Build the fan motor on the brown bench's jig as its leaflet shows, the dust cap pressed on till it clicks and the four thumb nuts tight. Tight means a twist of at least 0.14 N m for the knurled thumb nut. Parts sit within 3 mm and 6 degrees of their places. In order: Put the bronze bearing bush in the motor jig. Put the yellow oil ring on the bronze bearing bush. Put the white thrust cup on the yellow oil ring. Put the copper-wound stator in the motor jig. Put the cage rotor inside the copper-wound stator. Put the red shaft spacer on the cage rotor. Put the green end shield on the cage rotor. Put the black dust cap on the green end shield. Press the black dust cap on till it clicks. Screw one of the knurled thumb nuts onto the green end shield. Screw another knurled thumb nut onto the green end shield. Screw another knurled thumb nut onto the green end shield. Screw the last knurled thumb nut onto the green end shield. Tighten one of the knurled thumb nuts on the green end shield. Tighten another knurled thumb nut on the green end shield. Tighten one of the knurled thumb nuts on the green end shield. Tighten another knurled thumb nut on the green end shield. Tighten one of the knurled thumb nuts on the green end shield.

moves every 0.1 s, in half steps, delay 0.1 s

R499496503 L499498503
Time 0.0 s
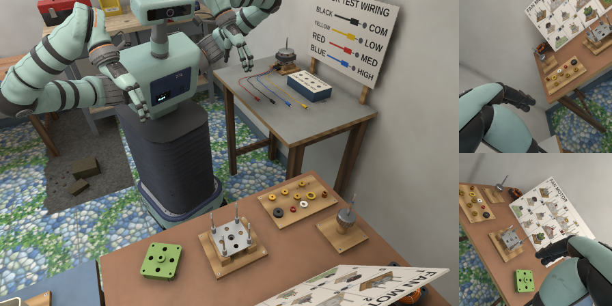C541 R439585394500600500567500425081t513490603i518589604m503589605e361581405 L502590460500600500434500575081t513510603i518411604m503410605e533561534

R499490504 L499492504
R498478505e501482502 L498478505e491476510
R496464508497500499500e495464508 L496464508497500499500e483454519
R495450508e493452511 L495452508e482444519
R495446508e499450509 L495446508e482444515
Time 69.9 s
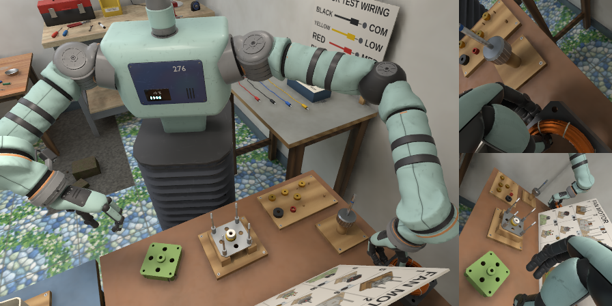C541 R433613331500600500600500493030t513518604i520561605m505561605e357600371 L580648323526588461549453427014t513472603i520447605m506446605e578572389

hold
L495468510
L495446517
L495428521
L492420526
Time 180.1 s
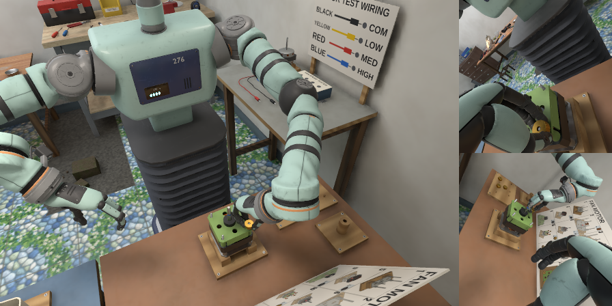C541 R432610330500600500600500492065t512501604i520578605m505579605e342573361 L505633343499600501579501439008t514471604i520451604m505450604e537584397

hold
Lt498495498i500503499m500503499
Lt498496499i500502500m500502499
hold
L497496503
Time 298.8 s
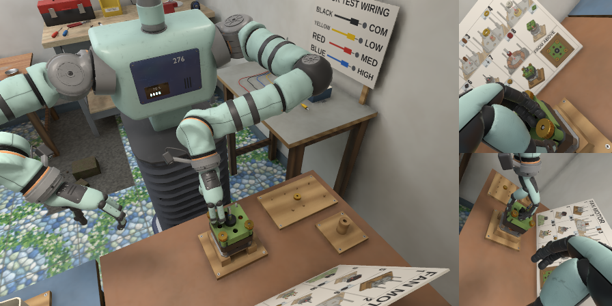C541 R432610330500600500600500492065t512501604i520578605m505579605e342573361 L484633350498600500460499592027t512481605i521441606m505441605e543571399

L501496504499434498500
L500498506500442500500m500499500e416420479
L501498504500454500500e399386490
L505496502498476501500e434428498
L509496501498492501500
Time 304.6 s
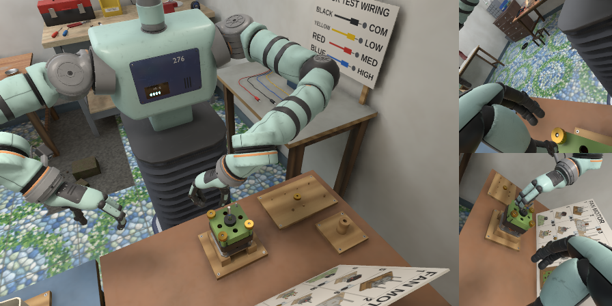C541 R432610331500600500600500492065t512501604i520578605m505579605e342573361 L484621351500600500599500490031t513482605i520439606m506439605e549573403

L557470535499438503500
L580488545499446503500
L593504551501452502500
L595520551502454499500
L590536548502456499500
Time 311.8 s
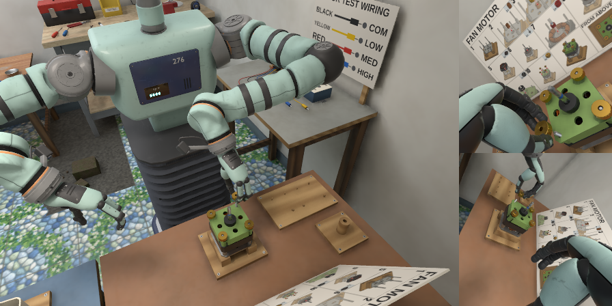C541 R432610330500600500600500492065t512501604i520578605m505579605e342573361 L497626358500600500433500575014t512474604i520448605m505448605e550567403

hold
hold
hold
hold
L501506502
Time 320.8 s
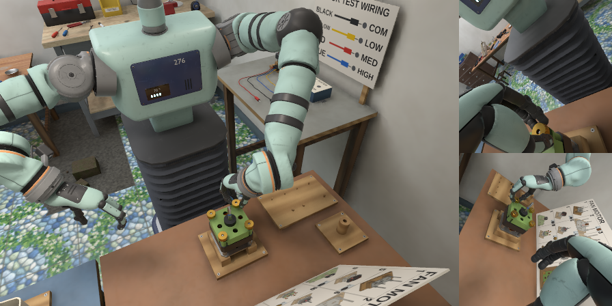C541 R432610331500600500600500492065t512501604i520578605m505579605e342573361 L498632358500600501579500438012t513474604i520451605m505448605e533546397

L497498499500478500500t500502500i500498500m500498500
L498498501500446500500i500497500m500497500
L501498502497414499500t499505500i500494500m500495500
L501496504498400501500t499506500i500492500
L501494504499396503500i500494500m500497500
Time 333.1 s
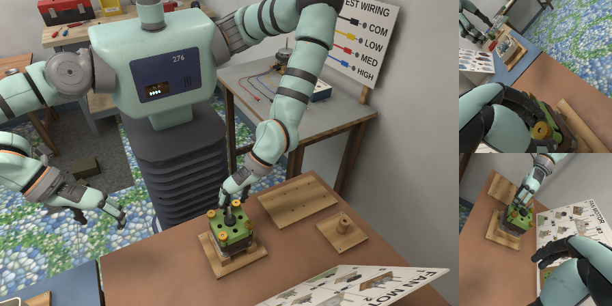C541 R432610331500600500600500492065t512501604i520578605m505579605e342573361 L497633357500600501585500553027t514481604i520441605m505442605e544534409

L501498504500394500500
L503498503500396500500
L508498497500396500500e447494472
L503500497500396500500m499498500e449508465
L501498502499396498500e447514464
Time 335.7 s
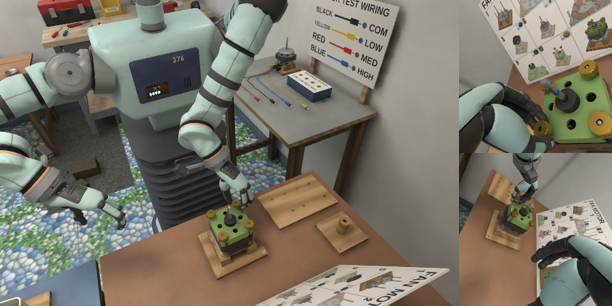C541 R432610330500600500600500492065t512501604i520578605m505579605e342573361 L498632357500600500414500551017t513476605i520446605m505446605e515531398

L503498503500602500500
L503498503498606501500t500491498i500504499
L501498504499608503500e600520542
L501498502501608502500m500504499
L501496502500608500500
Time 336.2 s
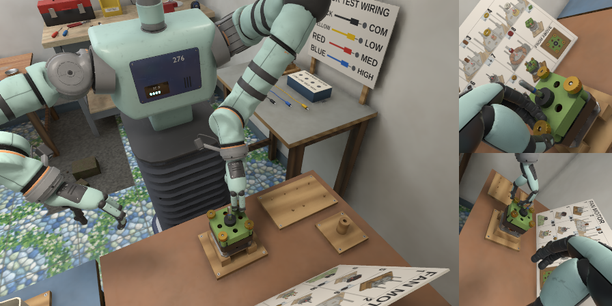C541 R432610331500600500600500492065t512501604i520578605m505579605e342574361 L498633357500600500489500599014t514474604i520447605m505447605e539534406

L501496502498608501500
L501498502499608503500
L499496503501608502500e472494482
L499496503500608500500
L501498502502608499500
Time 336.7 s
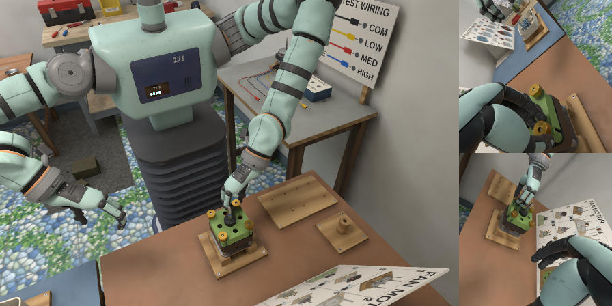C541 R432610331500600500600500492065t512501604i520578605m505579605e342573361 L497632358500600499580501560014t514475604i520448605m505448605e543533410

L499498503502608499500e476542462
L499498503502608499500e479556461
L501498504502608499500
L501498504502598499500
L499498503500560500500
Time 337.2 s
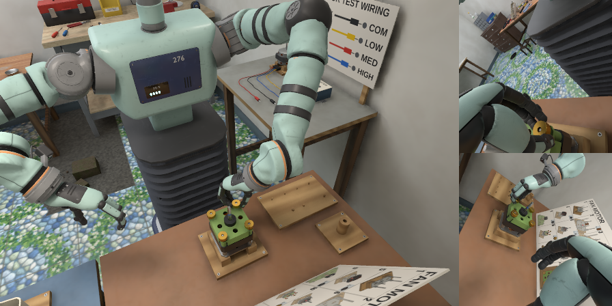C541 R432610330500600500600500492065t512501604i520578605m505579605e342573361 L498633358500600500592500461014t513474604i520448605m505447605e536543400

L499496503500520500500
hold
L499498504500500500500
Lt499493498i499502500
Lt500497500i500501500m500501500
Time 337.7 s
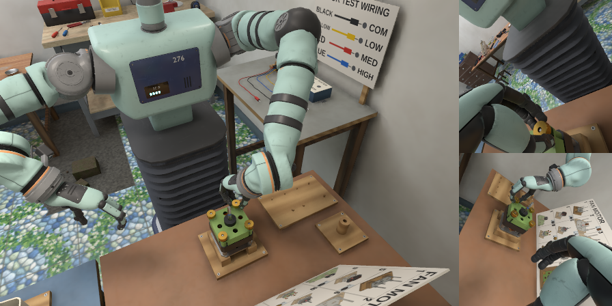C541 R432610331500600500600500492065t512501604i520578605m505579605e342573361 L498633358500600500579500438014t514474604i520448605m505448605e532546397

L501496504500496500500t500501500i500499500m500499500
L501498504500488500500t500501500i500498500m500498500
L501498502500476500500t500502500i500498500m500498500
L501498502500446500500t500502500i500497500m500497500
L501498504498414501500t500504500i500496500m500496500
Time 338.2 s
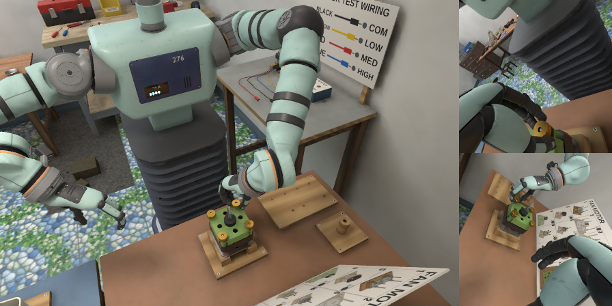C541 R432610330500600500600500492065t512501604i520578605m505579605e342573361 L497633358501600501587500451019t514477605i520446605m505446605e534545398

L501496504498398501500t500503500i500498500
L499494504499394503500i500498500m500497500
L499494503499394503500
L501496502500396500500t499501500i500498500
L501496502500396500500
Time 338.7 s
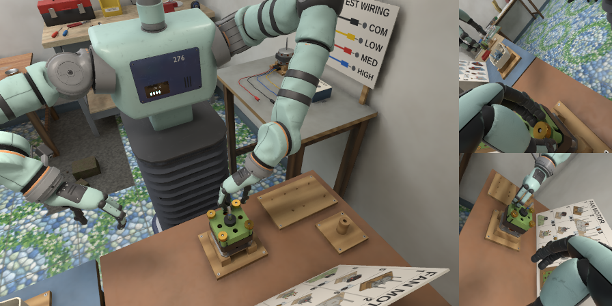C541 R432610331500600500600500492065t512501604i520578605m505579605e342573361 L497633358500600500590500544026t514480605i520442605m505441605e544536408

L501496502498394501500
L503498503498394501500
L503498503499396498500
L509498497499394498500m499498500e442492470
L503500497500394500500m499498500e442504463
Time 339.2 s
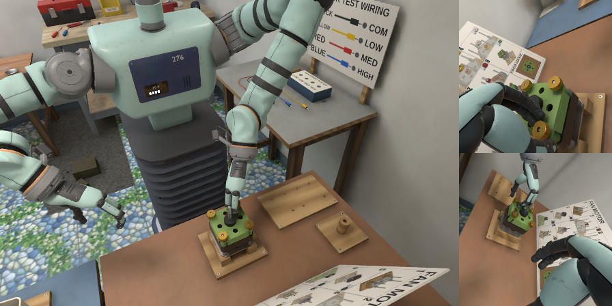C541 R432610331500600500600500492065t512501604i520578605m505579605e342573361 L497632358499600500511500599027t513481605i520441605m506442605e541531409

L498498501500396500500e448516463
L498496505499396498500
L498496507499396498500
L495496504499404498500
L496496501499440498500
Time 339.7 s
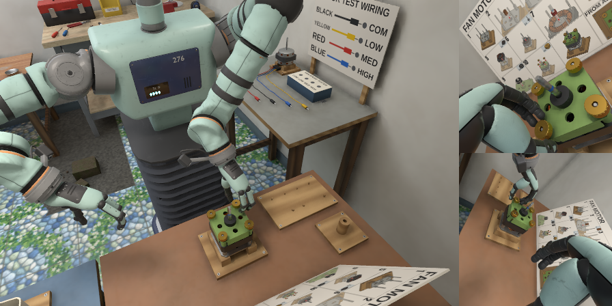C541 R432610331500600500600500492065t512501604i520578605m505579605e342573361 L498633358499600499423500563028t513481605i520441605m505440605e522532400

L498498501500480500500
L503498501500496500500
hold
hold
Lt500496500i500501500m500503500
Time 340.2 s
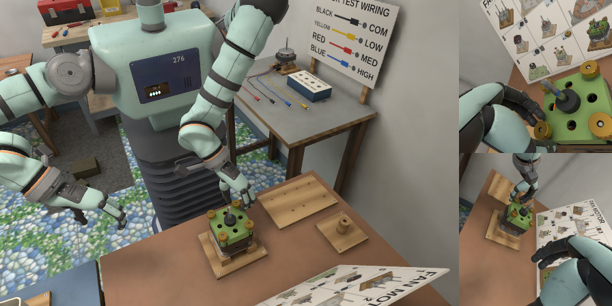C541 R432610330500600500600500492065t512501604i520578605m505579605e343573361 L498633357500600499413500549028t513481605i520441605m505440605e515531398

L499498503t500494500i500504500m500505500
hold
Lt500495500i500504500m500505500
Lt500496500i500504500m500505500
Lt500500499i500504500
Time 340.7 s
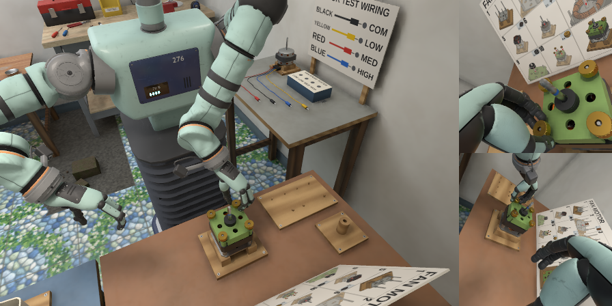C541 R432610330500600500600500492065t512501604i520578605m505579605e342573361 L498633357500600499413500549017t513475605i520445605m505446605e515531398

L501496504500508500500t500498499i500500501m500501499
L501498504500546500500t500493498i499500500m500502499
L501500504501586502500t501489497i499502499m500503498
L501498504501604502500t501488497i499504498m500505498
L503498503500608500500t500489497
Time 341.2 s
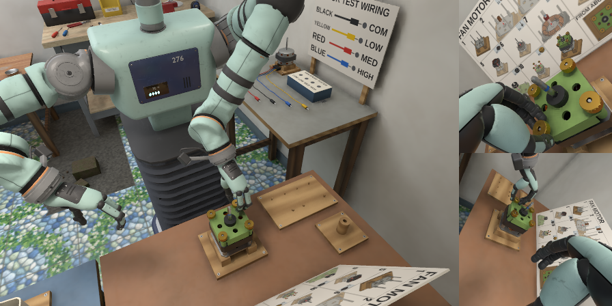C541 R432610330500600500600500492065t512501604i520578605m505579605e342573361 L498633357500600500442500582015t514474604i520446605m505447605e523532400

L503498501498608501500
L500496500499608503500e578514544
L500496500501608502500
L501496502498608501500
L500496500499608503500
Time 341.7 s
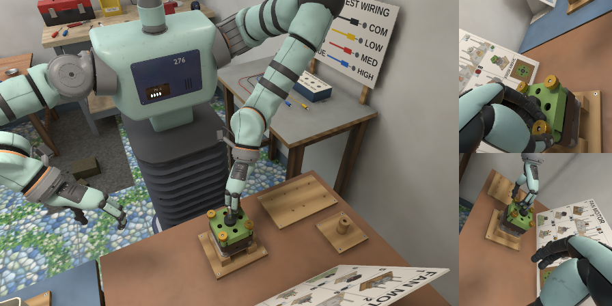C541 R432610331500600500600500492065t512501604i520578605m505579605e342574361 L498633357500600501540499592014t514474604i520447605m505447605e545535410

L498496501501608502500
L498496501500608500500e466506470
L498496501500608500500
L499496503500608500500e488548466
L499496503500608500500
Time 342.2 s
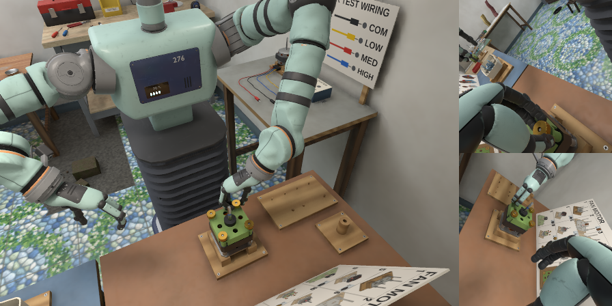C541 R432610330500600500600500492065t512501604i520578605m505579605e342573361 L497633358500600500599500512014t514475605i519447604m505448605e540535406

L501496502502608499500t499488497i500501500
L499496503502600499500i500502500
L497496503500562500500
Lt499489497
hold
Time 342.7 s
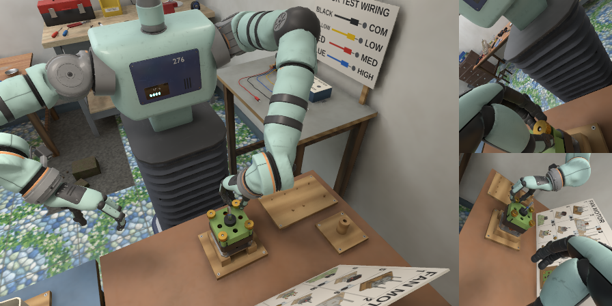C541 R432610330500600500600500492065t512501604i520578605m505579605e342573361 L498633358500600500579500438014t513474605i520447605m505448605e532545397

hold
Lt499491498m500503499e504510499
L498496505500498500500t500497500i500501500m500501500
L498498505500490500500t500501500i500499500m500499500e516512503
L499498504500476500500i500498500m500499500
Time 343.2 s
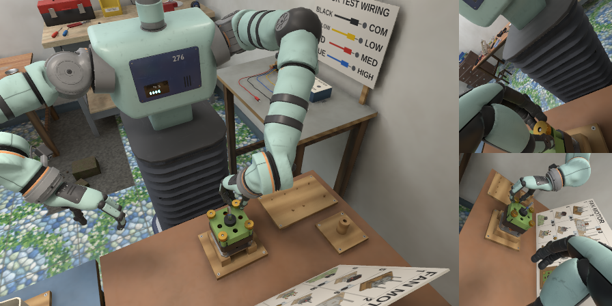C541 R432610330500600500600500492065t512501604i520578605m505579605e342573361 L498633358500600500579500439015t513475605i520447605m505447605e532546397

L501496502500444500500t500501499i500497500m500497500
L501498502500412500500t500504500i500495500m500495500
L501498504500398500500t500506500i500495500m500495500
L501496504499394503500t500504500i500497500
L499496503499394503500
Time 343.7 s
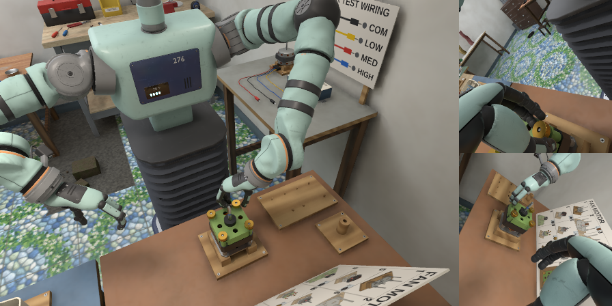C541 R432610330500600500600500492065t512501604i520578605m505579605e342573361 L497633358501600501600499495023t513479605i520442605m505443605e543542405

L501496502500396500500
L501496502500396500500
L501496502498394501500
L501496502497394499500e474484492
L504498501499396498500
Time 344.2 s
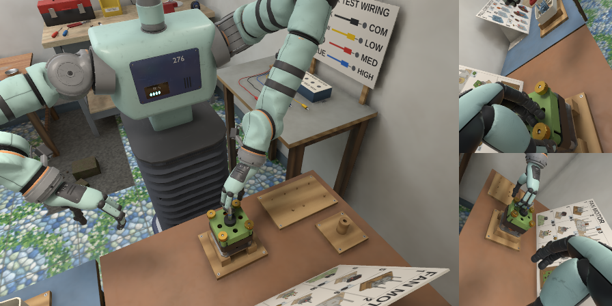C541 R432610331500600500600500492065t512501604i520578605m505579605e342574361 L496632358499600501549500587027t513481605i520441605m506442605e543531410

L511498496500394500500m499498501
L506500498500394500500m499498500e449506465
L501498502499394498500m500499500e450518463
L498498505501396497500
L496498506502396499500
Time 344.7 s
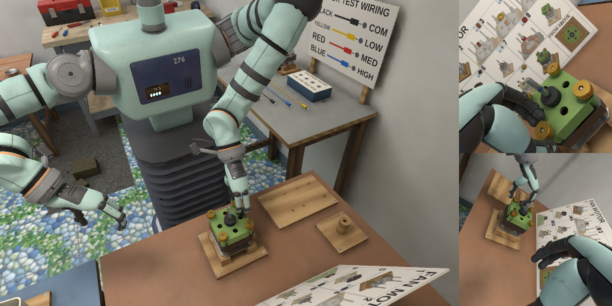C541 R432610330500600500600500492065t512501604i520578605m505579605e343574361 L498633357499600500453500588027t513481605i520441605m505441605e532532403

L495496504499402498500
L497496503499440498500
hold
hold
hold
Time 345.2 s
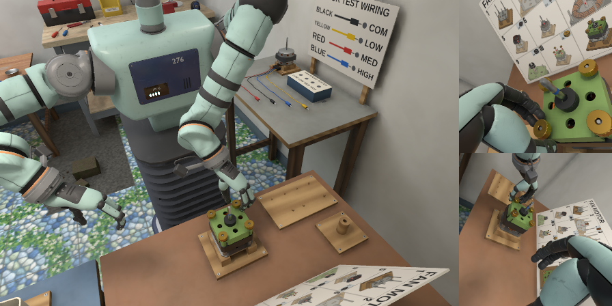C541 R432610330500600500600500492065t512501604i520578605m505579605e343574361 L498633358500600500413500549027t513481605i520441605m505441605e515531398

hold
hold
Lt500494500i500504500m500505500
hold
Lt500494500i500504500m500505500
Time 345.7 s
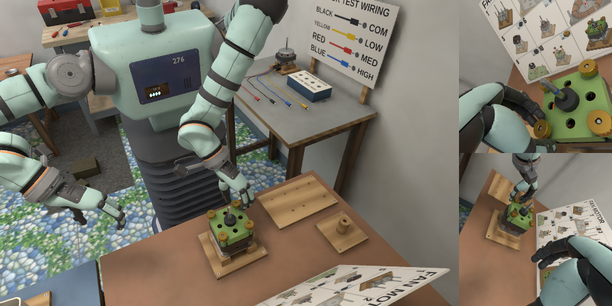C541 R432610330500600500600500492065t512501604i520578605m505579605e342574361 L498633358500600500413500549023t513478605i520443605m505443605e515531398

Lt500495500i500504500m500505500
Li500504500m500504500
Lt500497499i500501500m500501500
Lt500493497i499502499m500502498
Lt501489496i499504498m500504497
L501498502500524500500
L501498502500568500500m500505498
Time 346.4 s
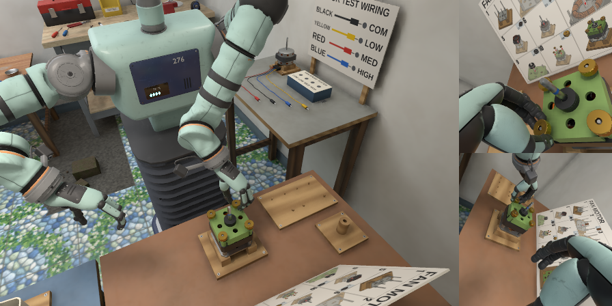C541 R432610330500600500600500492065t512501604i520578605m505579605e342574361 L498633358500600500413500549015t513474604i520446605m505447605e515531398

L501496502500598500500
L501496502500606500500
L501498502499606503500
L500496500499606503500e593520545
L500496500500608500500
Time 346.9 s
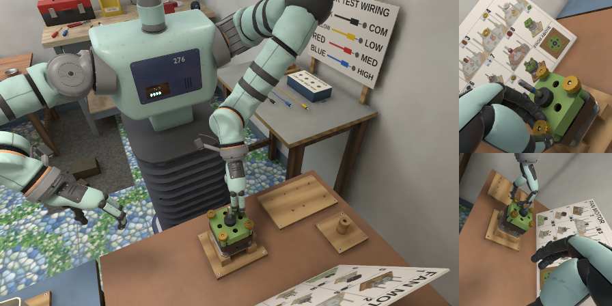C541 R432610331500600500600500492065t512501604i520578605m505579605e342574361 L498633357500600500490500599014t513474604i520447605m506447605e538535405

L498496501501608502500
L498496501499608503500
L498496501499608503500
L498496501501608502500e460494472
L498496501502606499500m500502500
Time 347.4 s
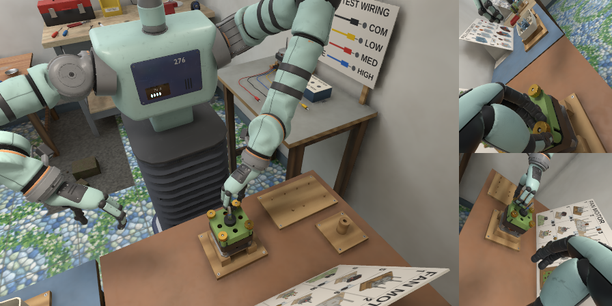C541 R432610331500600500600500492065t512501604i520578605m505579605e342574361 L497633358500600499581501559011t514472604i520448604m505449604e543533410

L499496503502606499500t499490497e476536464
L498498501500608500500e489558464
L500498500500608500500t497491497i500501500
L500498500502606499500
L497498499502580499500m500504498
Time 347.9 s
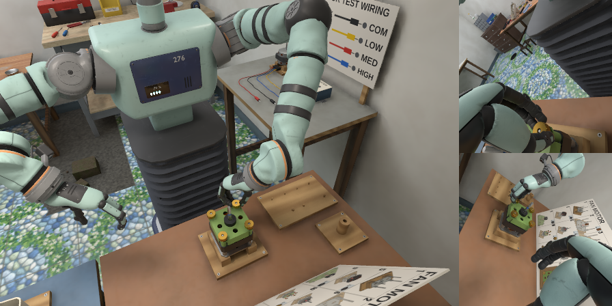C541 R432610331500600500600500492065t512501604i520578605m505579605e342573361 L498633358500600500592500461011t515472604i520448604m506448605e537542401

L496496499502538499500
Lt497492498
hold
hold
L496498501498498501500t498496499i500501500m500502499
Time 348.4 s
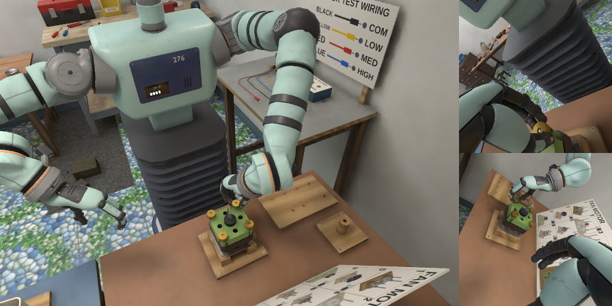C541 R432610331500600500600500492065t512501604i520578605m505579605e342573361 L498633358500600501578500438012t515472604i520448604m506448605e531546397

L496498501498496501500t500500499i500499500m500501500e509508501
L496496501500488500500t500501500m500499500
L499498503500476500500t500501500i500498500m500498500e522504509
L499498503500444500500t499501500i500497500m500497500
L499498503500412500500t499502500i500497500m500497500
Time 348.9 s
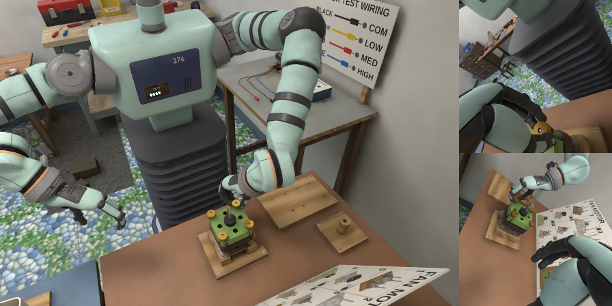C541 R432610330500600500600500492065t512501604i520578605m505579605e342573361 L497633358501600500587500451016t516475604i520447604m506446605e535546398

L501496504498398501500t499503499i500497500m500496500
L501494504499396503500t500503499i500499500
L499496504499394503500t499503500i500498500
L499496503500394500500i500498501m500498501
L500496500500396500500t499502501
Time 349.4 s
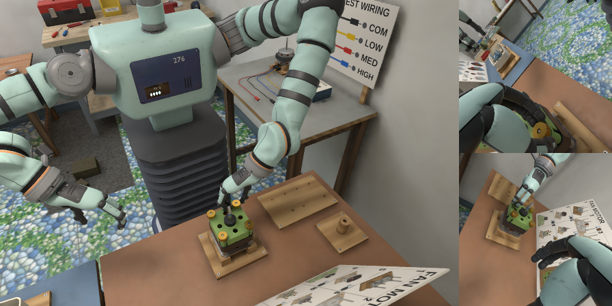C541 R432610331500600500600500492065t512501604i520578605m505579605e342573361 L497633358500600501594500535023t514478604i520444604m506442605e545537409

L501496502498396501500i500498500m500499500
L501496504498394501500t499501500i500499500e478486493
L503498503499394498500
L509498497499394498500
L505502496500396500500m498498500e452510466
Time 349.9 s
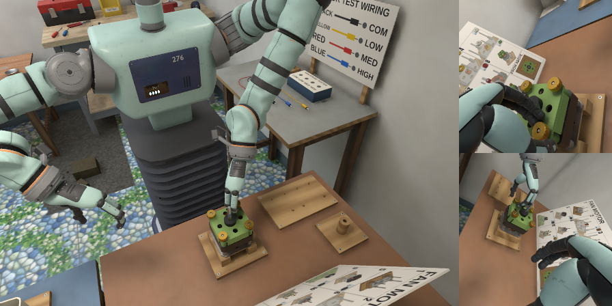C541 R432610331500600500600500492065t512501604i520578605m505579605e342573361 L497632358499600500511500599027t513480604i520441605m506442605e539530408

L500500500502396499500m499499500
L498498505502396499500
L498494505499396498500
L498496505499404498500
L497498503499440498500
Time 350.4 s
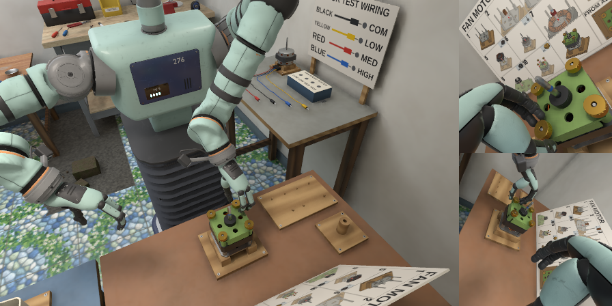C541 R432610330500600500600500492065t512501604i520578605m505579605e342574361 L498633358499600500423499564027t513480604i520441605m505440605e520530400

hold
L503498501500496500500
hold
hold
Lt500498500i500502500m500502500
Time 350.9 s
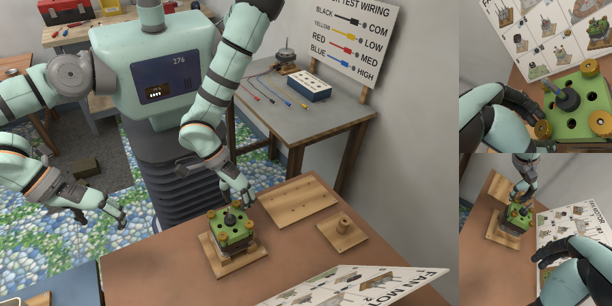C541 R432610330500600500600500492065t512501604i520578605m505579605e343574361 L498633358499600499413500548027t513480604i520441605m505440605e513530398

Lt500496500i500504500m500504500
Li500504500
Lt500496500i500505500m500504500
Lt500497500i500505500m500504500
Lt500497500i500501500m500504500
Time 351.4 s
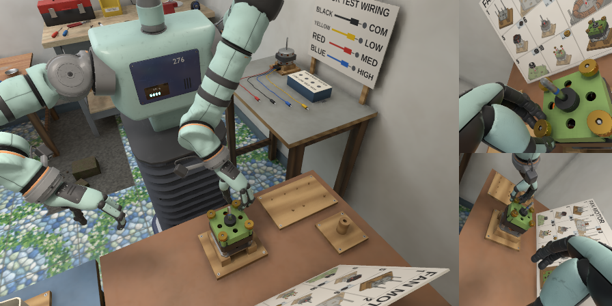C541 R432610330500600500600500492065t512501604i520578605m505579605e342574361 L498633358499600499413500549019t513476604i520445605m505445605e513530398

Lt500499500i500499500m500504500
Lt500498499i499503499m500500499
Lt500494498i499506498m500502498
Lt500495499i499505499m500501499
L501496502500508500500t500495499i500505499m500502499
L501496502500546500500
L501498502500586500500t500494499m500503500
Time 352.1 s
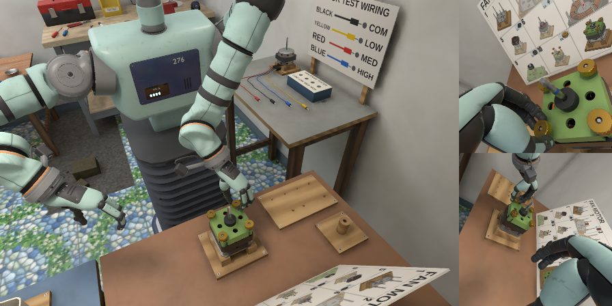C541 R432610330500600500600500492065t512501604i520578605m505579605e342574361 L498633357500600500417500555016t513475604i520446605m505447605e513530398

L501498504500604500500i499505499
L501496504500608500500t500492498m500503499
L501498504500608500500m500504498e601520538
L499498504501608502500t500491497i499505498
L499496503499608503500t500491498i499506499m500504499e555506533
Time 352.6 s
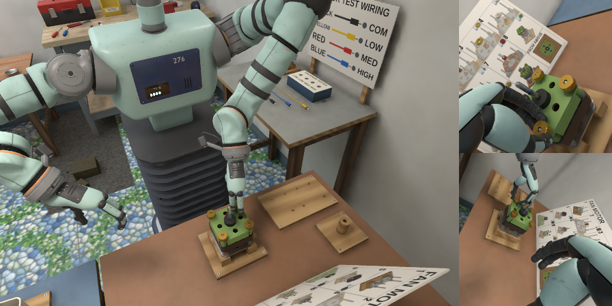C541 R432610330500600500600500492065t512501604i520578605m505579605e342574361 L497633357501600501500499600012t513473604i520448605m505448604e537533406

L501496502499608503500
L501496502501608502500
L501496502501608502500t501491497i499505498
L501498502501608502500
L501498502500608500500
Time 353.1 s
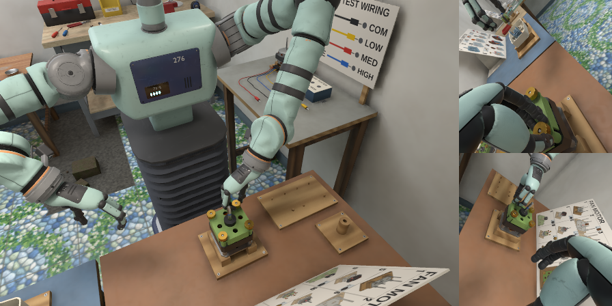C541 R432610331500600500600500492065t512501604i520578605m505579605e342573361 L497633358500600500580500559012t513473604i520450606m505448605e543533410

L499496503500608500500e478542463
L499498503502606499500
L501498502502606499500
L500496500502600499500t497490497i500503499
L498496501500562500500
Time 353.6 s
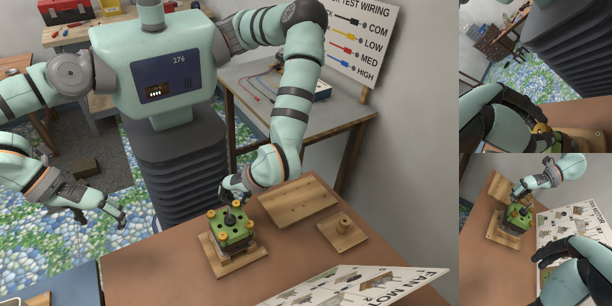C541 R432610330500600500600500492065t512501604i520578605m505579605e342573361 L498633358500600500588500453012t516474604i519450605m505448605e536543400

L498498501500520500500t495490497
hold
hold
Lt495493498i499503499m500503499
Lt498498500i500501500m500501500
Lt500501500i500499500m500499500
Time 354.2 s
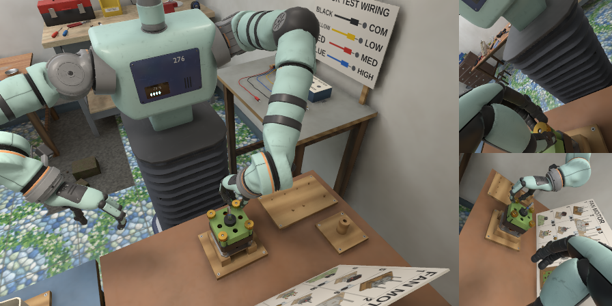C541 R432610330500600500600500492065t512501604i520578605m505579605e342573361 L498633358500600501579500438013t517474604i520449605m505448605e531546397

Lt500501500i500499500m500498500
Lt499502500i500498500m500498500
Lt499502500i500497500m500497500
Lt498505500i500493500m500494500
Lt496506500i500493500m500494500
Lt496505500
Lt497502500m501498500
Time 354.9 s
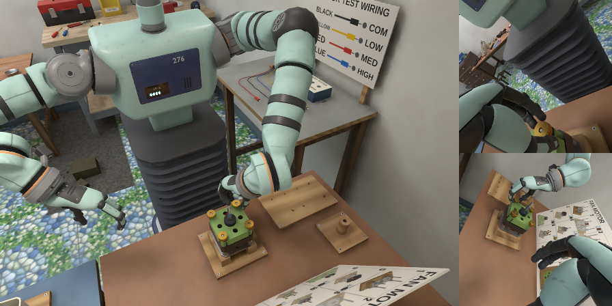C541 R432610330500600500600500492065t512501604i520578605m505579605e342573361 L497633358500600501579500438025t516480605i520442605m505442605e531546397

L501496504500494500500e510506503
L501494504500456500500e544500520
L501492504498414501500
L501492504498396501500
L501488504500392500500
